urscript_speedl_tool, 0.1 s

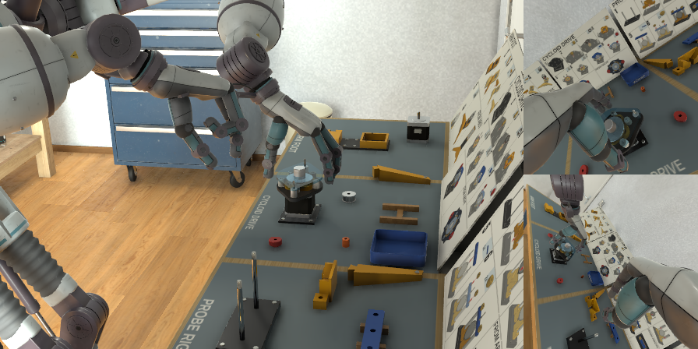R -81 432 1180, 29 95 -13, 85 -20 48, 11, tips 22 36 153, 23 81 155, 9 54 92. L 55 595 1489, 0 100 0, -97 0 23, 108, tips 21 6 153, 34 -122 154, 9 -122 154. Base. Camera 691, -1 37 93, 100 4 0

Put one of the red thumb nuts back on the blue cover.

speedl(in_tool([0.000, 0.000, 0.000, 0.00, 0.00, 0.00]), a=5) # right
rq_move(230) # right
set_thumb([0.000, 0.000, 0.000]) # right
set_index([0.000, 0.000, 0.000]) # right
set_middle([0.000, 0.000, 0.000]) # right
speedl(in_tool([-0.005, -0.001, -0.030, 0.00, 0.00, 0.00]), a=5) # left
rq_move(22) # left
set_thumb([0.000, 0.000, 0.000]) # left
set_index([0.000, 0.000, 0.000]) # left
set_middle([0.000, 0.000, 0.000]) # left
set_base([0.000, 0.000, 0.00])
